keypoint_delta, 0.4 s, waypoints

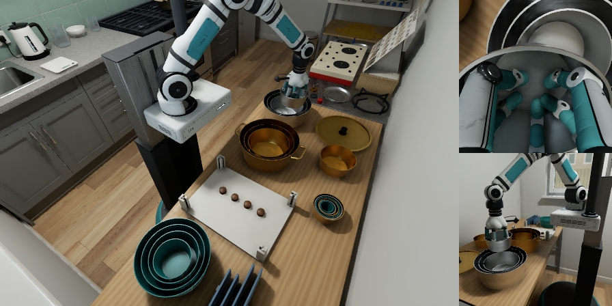R 300 683 989, 0 100 1, 73 -1 68, 23, tips 0 -27 145, 24 -3 145, 6 14 141, -7 14 142, -25 -8 146. Base. Camera 835, -2 74 67, 100 3 0

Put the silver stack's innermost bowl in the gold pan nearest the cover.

R541498410480502479526500522t500481502i513500502m506513503r494513503l486501502 B500500500
